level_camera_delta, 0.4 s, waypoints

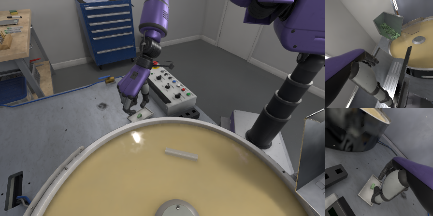R -128 621 662, 0 100 0, -63 0 -78, 21, tips 30 49 195, 29 115 198, 11 76 129, -18 71 115, -37 69 104. L 538 176 235, 0 100 0, 26 0 97, 168, tips 26 18 216, 37 -182 218, 7 -183 219, -22 -184 213, -49 -181 180. Camera 1379, 1 67 74, 100 -1 0

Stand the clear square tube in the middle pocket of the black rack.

R500460500500501500499t500500500i500500500m500500500r500500499l501500500 L500460500500500500500
